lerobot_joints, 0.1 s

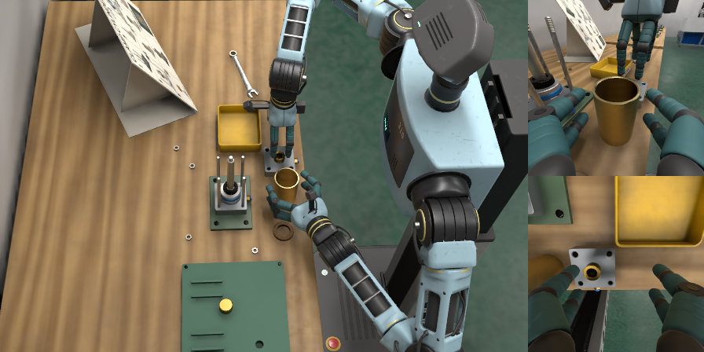R joints 88 60 -100 136 -99 82 -14, 332 -175 76, 0 0 -100, 0 -100 0, 92, tips 18 -54 131, 19 54 131, -19 54 131, -19 -54 131. L joints -2 50 -52 131 -135 11 -110, 321 -28 64, 39 -89 -24, -92 -40 0, 76, tips 18 46 131, 19 -46 131, -19 -46 131, -19 46 131. Torso joints 745. Base. Camera 497 816 1447, -7 -54 -84, -100 6 5
{"right_j1.pos": 88.1, "right_j2.pos": 60.1, "right_j3.pos": -100.3, "right_j4.pos": 135.5, "right_j5.pos": -99.5, "right_j6.pos": 82.2, "right_j7.pos": -13.7, "right_grip.pos": 82, "right_thumb_x.pos": 18.1, "right_thumb_y.pos": -53.9, "right_thumb_z.pos": 131.3, "right_index_x.pos": 18.6, "right_index_y.pos": 54.1, "right_index_z.pos": 131.2, "right_middle_x.pos": -18.6, "right_middle_y.pos": 53.8, "right_middle_z.pos": 131.3, "right_ring_x.pos": -18.6, "right_ring_y.pos": -53.9, "right_ring_z.pos": 131.3, "left_j1.pos": -1.7, "left_j2.pos": 49.7, "left_j3.pos": -52.4, "left_j4.pos": 130.5, "left_j5.pos": -134.7, "left_j6.pos": 11.3, "left_j7.pos": -109.8, "left_grip.pos": 68, "left_thumb_x.pos": 18.5, "left_thumb_y.pos": 45.6, "left_thumb_z.pos": 131.4, "left_index_x.pos": 18.6, "left_index_y.pos": -46.2, "left_index_z.pos": 130.8, "left_middle_x.pos": -18.6, "left_middle_y.pos": -46.2, "left_middle_z.pos": 131.2, "left_ring_x.pos": -18.6, "left_ring_y.pos": 45.8, "left_ring_z.pos": 131.0, "t1.pos": 744.6, "forward.pos": 0.0, "left.pos": 0.0, "turn_left.pos": 0.0}

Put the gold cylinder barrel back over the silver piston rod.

{"right_j1.pos": 88.0, "right_j2.pos": 60.0, "right_j3.pos": -100.3, "right_j4.pos": 135.5, "right_j5.pos": -99.5, "right_j6.pos": 82.1, "right_j7.pos": -13.6, "right_grip.pos": 83, "right_thumb_x.pos": 18.1, "right_thumb_y.pos": -53.9, "right_thumb_z.pos": 131.2, "right_index_x.pos": 18.6, "right_index_y.pos": 54.4, "right_index_z.pos": 131.2, "right_middle_x.pos": -18.6, "right_middle_y.pos": 53.7, "right_middle_z.pos": 131.3, "right_ring_x.pos": -18.6, "right_ring_y.pos": -53.6, "right_ring_z.pos": 131.3, "left_j1.pos": -1.8, "left_j2.pos": 47.6, "left_j3.pos": -51.9, "left_j4.pos": 130.0, "left_j5.pos": -135.6, "left_j6.pos": 12.9, "left_j7.pos": -109.6, "left_grip.pos": 68, "left_thumb_x.pos": 18.5, "left_thumb_y.pos": 45.6, "left_thumb_z.pos": 131.3, "left_index_x.pos": 18.6, "left_index_y.pos": -45.9, "left_index_z.pos": 130.9, "left_middle_x.pos": -18.6, "left_middle_y.pos": -46.1, "left_middle_z.pos": 131.3, "left_ring_x.pos": -18.6, "left_ring_y.pos": 46.1, "left_ring_z.pos": 130.9, "t1.pos": 744.7, "forward.pos": 0.0, "left.pos": 0.0, "turn_left.pos": 0.0}
